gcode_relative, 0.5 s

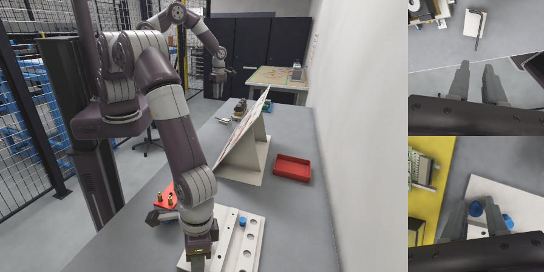R 273 -601 877, 0 0 -100, 0 100 0, 31. L 486 232 1012, 0 0 -100, -78 -63 0, 24. Base. Camera 247 -892 1353, 13 88 -47, 99 -14 0

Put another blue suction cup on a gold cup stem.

T1 G91 G1 X0.0 Y-0.3 Z0.2 A0.0 B0.0 C0.0 S0.0
